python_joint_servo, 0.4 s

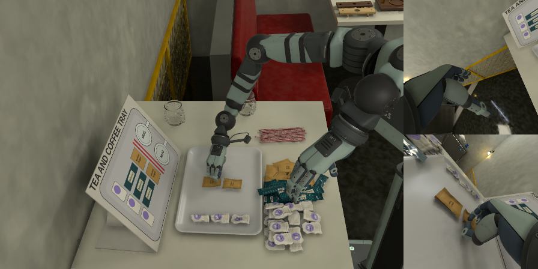R joints 82 53 15 72 -47 -16 -86, 467 -350 8, 21 21 -96, 68 68 29, 0, tips 14 30 91, 16 47 91, 5 36 58, -8 34 53. L joints 163 21 48 114 52 -20 -3, 471 116 457, 0 0 -100, -100 0 0, 81, tips 13 10 103, 18 -89 104, 3 -89 105, -11 -90 102. Torso joints 840. Base. Camera 842 529 1065, -27 -70 -66, -91 42 -7
right.servo_j([1.423, 0.921, 0.264, 1.265, -0.823, -0.271, -1.505])
right.gripper.move(0.000)
right.move_thumb(0.014, 0.030, 0.091)
right.move_index(0.016, 0.047, 0.091)
right.move_middle(0.005, 0.036, 0.058)
right.move_ring(-0.008, 0.034, 0.053)
left.servo_j([2.840, 0.368, 0.836, 1.982, 0.913, -0.350, -0.057])
left.gripper.move(0.081)
left.move_thumb(0.013, 0.010, 0.103)
left.move_index(0.018, -0.089, 0.104)
left.move_middle(0.003, -0.089, 0.105)
left.move_ring(-0.011, -0.090, 0.102)
torso.move(0.840)
base.move(0.000, 0.000, 0.000)

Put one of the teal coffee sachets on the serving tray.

right.gripper.move(0.008)
right.move_thumb(0.015, 0.025, 0.090)
right.move_index(0.015, 0.054, 0.092)
right.move_middle(0.005, 0.037, 0.062)
right.move_ring(-0.008, 0.034, 0.055)
